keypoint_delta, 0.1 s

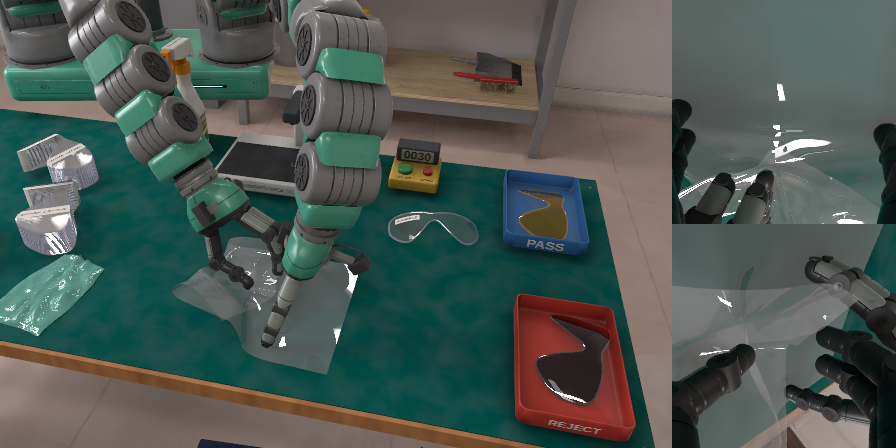R -106 584 657, 54 77 -34, 80 -59 -5, 43, tips 0 -29 146, 12 31 147, -12 31 147. L -64 605 621, -28 95 11, -29 3 -96, 126, tips 0 76 145, 12 -74 147, -12 -74 146. Camera 621, 0 60 80, 100 -1 0

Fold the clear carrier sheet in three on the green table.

R501502500498502501505496500t500498501i500500500m500500500 L499501499501500502500499502t500502500m500500501
